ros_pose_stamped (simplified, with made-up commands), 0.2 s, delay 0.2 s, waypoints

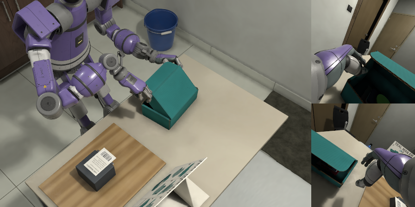R 444 -48 987, 8 10 -99, 99 13 9, 58, tips 15 10 125, 24 84 125, 7 83 125, -10 40 66. L 459 212 911, 83 -36 -42, -47 -86 -19, 1, tips 16 -39 125, 23 -57 126, 6 -52 125, -10 -43 55. Base. Camera 1158 -830 2246, -39 49 -78, 80 60 -3
right_pose: {position: {x: 0.4436, y: -0.0479, z: 0.9874}, orientation: {x: -0.658, y: -0.751, z: -0.064, w: 0.002}}
right_gripper: {position: 0.0580}
right_thumb: {thumb_x: 0.0147, thumb_y: 0.0102, thumb_z: 0.1245}
right_index: {index_x: 0.0240, index_y: 0.0836, index_z: 0.1250}
right_middle: {middle_x: 0.0068, middle_y: 0.0829, middle_z: 0.1254}
right_ring: {ring_x: -0.0098, ring_y: 0.0401, ring_z: 0.0657}
left_pose: {position: {x: 0.4591, y: 0.2117, z: 0.9108}, orientation: {x: 0.804, y: -0.257, z: 0.534, w: 0.053}}
left_gripper: {position: 0.0010}
left_thumb: {thumb_x: 0.0162, thumb_y: -0.0388, thumb_z: 0.1247}
left_index: {index_x: 0.0232, index_y: -0.0572, index_z: 0.1262}
left_middle: {middle_x: 0.0058, middle_y: -0.0524, middle_z: 0.1250}
left_ring: {ring_x: -0.0100, ring_y: -0.0430, ring_z: 0.0554}
base: {forward: 0.0000, left: 0.0000, turn_left: 0.000}

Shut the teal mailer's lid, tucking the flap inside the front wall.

right_pose: {position: {x: 0.4573, y: 0.0001, z: 1.0174}, orientation: {x: -0.639, y: -0.769, z: -0.017, w: 0.000}}
right_gripper: {position: 0.0582}
right_thumb: {thumb_x: 0.0147, thumb_y: 0.0101, thumb_z: 0.1245}
right_index: {index_x: 0.0240, index_y: 0.0838, index_z: 0.1250}
right_middle: {middle_x: 0.0067, middle_y: 0.0830, middle_z: 0.1254}
right_ring: {ring_x: -0.0098, ring_y: 0.0399, ring_z: 0.0650}
left_pose: {position: {x: 0.4596, y: 0.2112, z: 0.9093}, orientation: {x: 0.805, y: -0.258, z: 0.531, w: 0.054}}
left_gripper: {position: 0.0000}
left_thumb: {thumb_x: 0.0121, thumb_y: -0.0518, thumb_z: 0.1197}
left_index: {index_x: 0.0208, index_y: -0.0432, index_z: 0.1206}
left_middle: {middle_x: 0.0058, middle_y: -0.0512, middle_z: 0.1245}
left_ring: {ring_x: -0.0100, ring_y: -0.0426, ring_z: 0.0557}
base: {forward: -0.0002, left: -0.0001, turn_left: -0.001}
